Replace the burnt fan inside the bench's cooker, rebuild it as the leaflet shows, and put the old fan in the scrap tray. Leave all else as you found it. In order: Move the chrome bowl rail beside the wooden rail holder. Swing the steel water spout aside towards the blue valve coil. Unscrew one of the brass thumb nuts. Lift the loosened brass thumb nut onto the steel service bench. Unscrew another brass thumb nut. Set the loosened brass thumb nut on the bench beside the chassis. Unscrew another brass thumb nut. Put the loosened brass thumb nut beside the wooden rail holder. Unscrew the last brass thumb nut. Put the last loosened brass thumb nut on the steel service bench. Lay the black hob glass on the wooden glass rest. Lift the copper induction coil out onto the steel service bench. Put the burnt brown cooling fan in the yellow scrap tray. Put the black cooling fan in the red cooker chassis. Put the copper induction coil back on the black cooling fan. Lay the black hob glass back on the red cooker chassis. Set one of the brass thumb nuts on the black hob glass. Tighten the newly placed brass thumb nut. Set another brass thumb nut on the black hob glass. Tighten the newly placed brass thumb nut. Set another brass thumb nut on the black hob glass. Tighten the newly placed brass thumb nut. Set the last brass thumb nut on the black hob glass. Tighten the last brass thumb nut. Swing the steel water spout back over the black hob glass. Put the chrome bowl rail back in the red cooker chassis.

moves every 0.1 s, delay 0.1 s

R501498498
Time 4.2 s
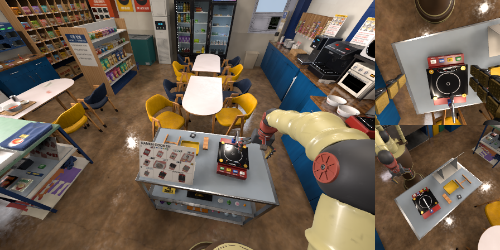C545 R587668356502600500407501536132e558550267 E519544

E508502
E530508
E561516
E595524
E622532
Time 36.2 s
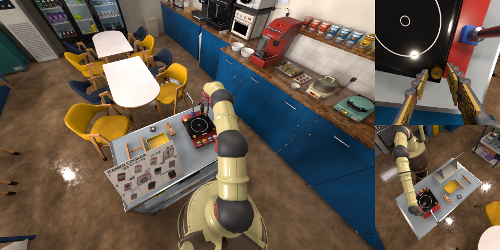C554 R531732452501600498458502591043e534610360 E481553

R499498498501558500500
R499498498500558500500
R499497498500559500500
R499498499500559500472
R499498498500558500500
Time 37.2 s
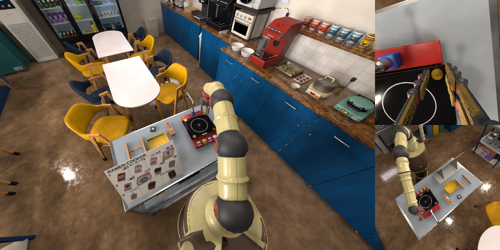C554 R532732453499600499597501526028e534610360 E481553

hold
hold
hold
Re500515502
hold
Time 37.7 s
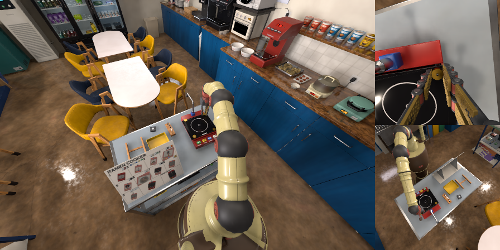C554 R532732453499600499597501526024e533610360 E481553

hold
R499498499500475500500
R500498499500451500500
R500498499500442500500
R500499499500441500500
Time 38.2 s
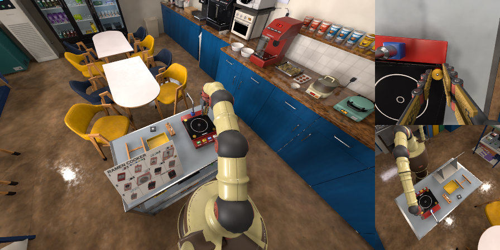C554 R532732453499600499575501567024e534611360 E481553

R500498499500441500500
R500498499500441500500
R500498499500441500500
R500498499500440500500
R500498499500440500500
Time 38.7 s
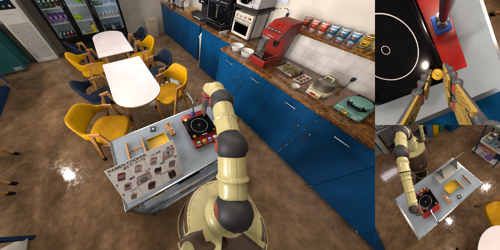C554 R531732452501600499474502597024e533610360 E481553

R500499499500441500500
R500499500500441500500
R500499500500441500500
R500498501500441500500
R500498501500441500500
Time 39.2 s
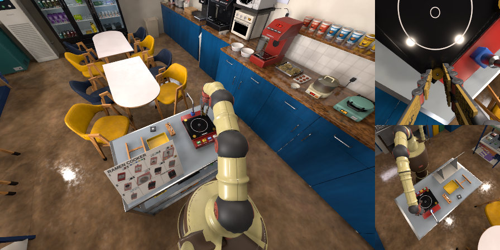C554 R532732451502600500402502520024e533610360 E481553

R499498501500441500500
R499498501501440500500
R499498500501440501500
R499498500501441501500
R499498500501441500500
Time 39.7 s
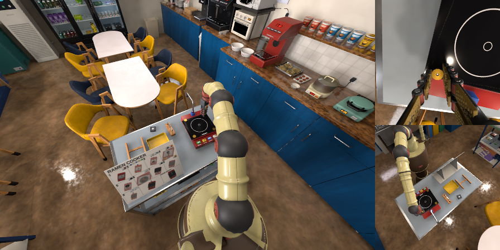C554 R533732452501600501439501421024e533610360 E481553

R499498500501441500500
R499498500501441500500
R499499500501441500500
R499499499501441500500
R499499499500440500500
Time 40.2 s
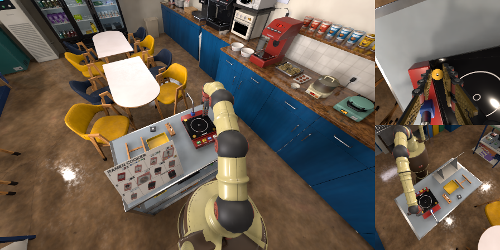C554 R533732453499600501543501410024e533610360 E481553

R499498499500440500500
R499498499500445500515
R499498498500466500509
R499498498501488501500
Re499512501
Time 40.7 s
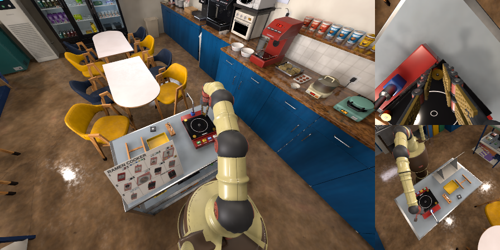C554 R533732453499600500597501474027e534610360 E481553

R500498498500500500500
hold
R499498498500504500510
R499498498500525500500
R499498498500547500500
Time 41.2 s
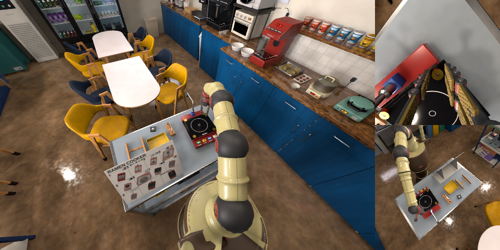C554 R533732453498600500595502468033e534610359 E481553

R499498498500556500500
R499498498500558499500
R500498499500559499500
R499498499500559500500
R499498499500558500500
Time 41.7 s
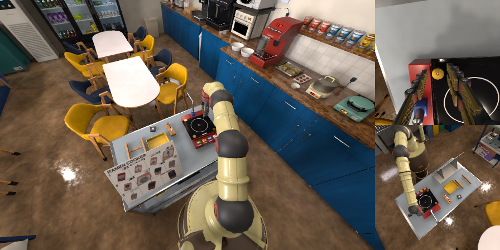C554 R533732452500600501517501401043e534610359 E481553

R500497499500558500500
R500498498500558500500
R500498498500559500500
R500498498500559500500
R500498499500558499500
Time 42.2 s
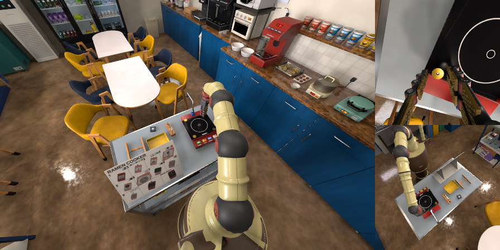C554 R532732451501600501419501441043e534610360 E481553

R500498499500558499500
R499498498500558500500
R499497498501558500500
R500497498500559500500
R500497498500559500500
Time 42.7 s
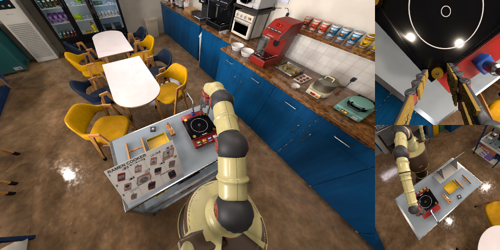C554 R532732451502600500411502545043e534610359 E481553

R499498498500558500500
R499498498500558500500
R499498498500558500500
R499498498500558500500
R499498498501559500500
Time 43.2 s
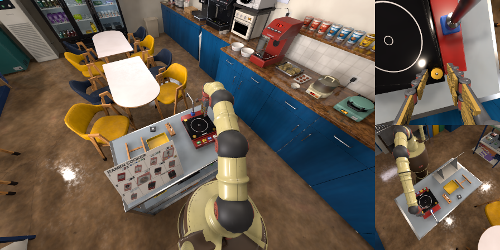C554 R531732452500600498500502600043e534610360 E481553

R499498498501559500500
R499497498500558500472
R500498498500558500500
R500498498500554500500
R500498498500534500500
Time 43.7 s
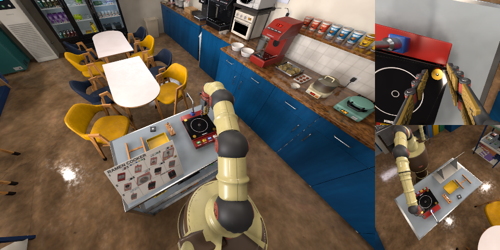C554 R532731453499600499589502545042e534610359 E481553

hold
hold
R500498499500500499500
hold
hold
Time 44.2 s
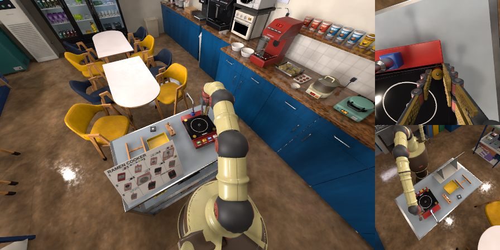C554 R532731453499600499597501526025e534610360 E481553

R500498499500475500500
R500498499500450500500
R500498499501441500500
R500498500501441500500
R500499500500441500500
